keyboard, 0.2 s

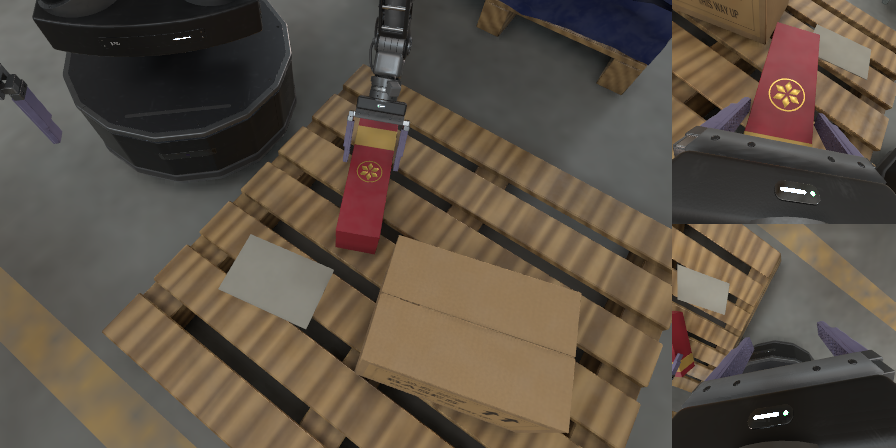R -484 527 403, 0 100 0, -99 0 -15, 110. L 100 835 582, -14 73 -67, -98 -1 19, 110. Camera 1050, 2 90 44, 100 -2 0

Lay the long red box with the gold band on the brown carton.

L> f16 s9 x3
